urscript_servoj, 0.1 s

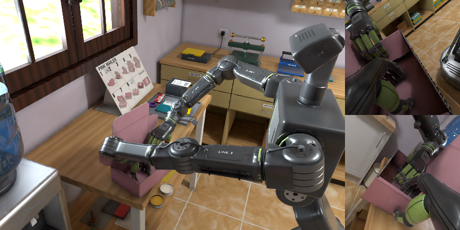R joints 91 40 -125 87 -8 20 86, 515 -95 864, 10 28 -95, 32 90 30, 41, tips 15 23 124, 21 79 125, 4 79 125, -12 79 122, -28 77 109. L joints 74 -5 -83 7 -63 89 82, 543 39 839, -16 3 -99, 32 95 -3, 50, tips 15 -14 124, 21 -79 126, 4 -80 125, -13 -80 122, -27 -82 109. Torso joints 434. Base. Camera 219 821 1644, 22 -83 -52, -96 -29 5
servoj([1.5844, 0.6979, -2.1824, 1.5253, -0.1333, 0.3414, 1.5056]) # right
rq_move(145) # right
set_thumb([0.015, 0.023, 0.124]) # right
set_index([0.021, 0.079, 0.125]) # right
set_middle([0.004, 0.079, 0.125]) # right
set_ring([-0.012, 0.079, 0.122]) # right
set_little([-0.028, 0.077, 0.109]) # right
servoj([1.2860, -0.0878, -1.4527, 0.1305, -1.1013, 1.5573, 1.4286]) # left
rq_move(122) # left
set_thumb([0.015, -0.014, 0.124]) # left
set_index([0.021, -0.079, 0.126]) # left
set_middle([0.004, -0.080, 0.125]) # left
set_ring([-0.013, -0.080, 0.122]) # left
set_little([-0.027, -0.082, 0.109]) # left
set_torso([0.434])
set_base([0.000, 0.000, 0.0000])

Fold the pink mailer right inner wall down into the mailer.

servoj([1.6062, 0.6802, -2.2109, 1.5225, -0.1372, 0.3357, 1.5268]) # right
rq_move(192) # right
set_thumb([0.015, 0.026, 0.124]) # right
set_index([0.021, 0.075, 0.125]) # right
set_middle([0.004, 0.076, 0.125]) # right
set_ring([-0.012, 0.078, 0.122]) # right
set_little([-0.027, 0.074, 0.109]) # right
servoj([1.2757, -0.0930, -1.4629, 0.1312, -1.1129, 1.5524, 1.4345]) # left
rq_move(108) # left
set_middle([0.004, -0.090, 0.128]) # left
set_little([-0.027, -0.083, 0.109]) # left
